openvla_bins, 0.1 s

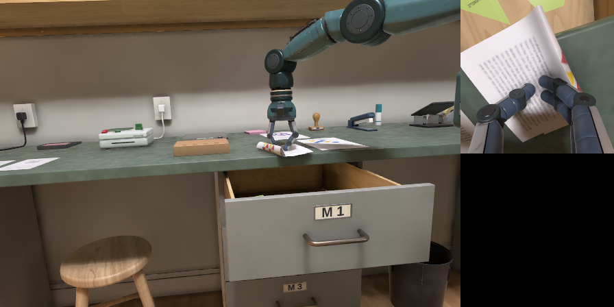R 145 -19 800, 5 99 14, -99 2 17, 4, tips 0 -9 122, 10 8 123, -10 10 123. Camera 336, -5 -98 -18

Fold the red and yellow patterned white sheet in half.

128 128 127 129 142 131 12 128 128 128 128 128 128 128 128 128
